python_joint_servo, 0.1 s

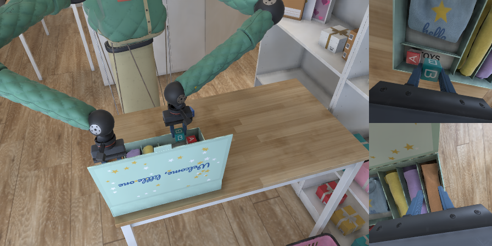R joints 85 54 -109 104 -112 62 66, 788 -330 126, 22 -3 -97, -15 -99 0, 38. L joints 83 24 -109 103 78 -70 73, 686 -34 100, 0 0 -100, -16 -99 0, 39. Torso joints 835. Base. Camera 1492 -335 962, -67 28 -68, 42 91 -4
right.servo_j([1.491, 0.944, -1.904, 1.808, -1.949, 1.089, 1.151])
right.gripper.move(0.038)
left.servo_j([1.453, 0.411, -1.909, 1.791, 1.360, -1.216, 1.280])
left.gripper.move(0.039)
torso.move(0.835)
base.move(0.000, 0.000, 0.000)

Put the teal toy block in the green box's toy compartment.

left.servo_j([1.442, 0.410, -1.913, 1.785, 1.350, -1.211, 1.280])
left.gripper.move(0.029)
base.move(0.000, 0.000, 0.001)
